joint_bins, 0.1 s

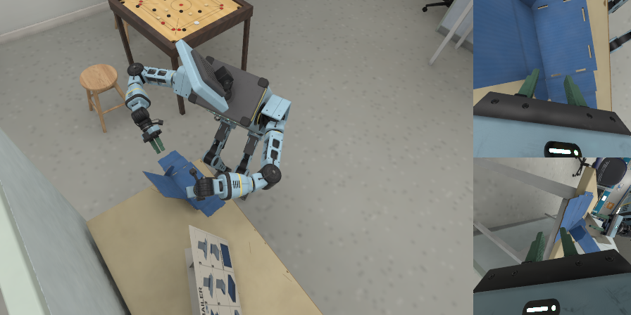R joints 62 82 -34 132 110 -35 25, 448 -217 859, 37 78 -50, -27 61 75, 31. L joints 122 25 -68 72 -75 97 -84, 592 95 919, -17 -42 -89, -73 66 -17, 50. Torso joints 280. Base. Camera 1119 544 2251, -50 -23 -83, -48 88 4

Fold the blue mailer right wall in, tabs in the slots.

126 130 126 129 126 133 139 72 128 125 129 119 133 130 133 104 128 128 128 128
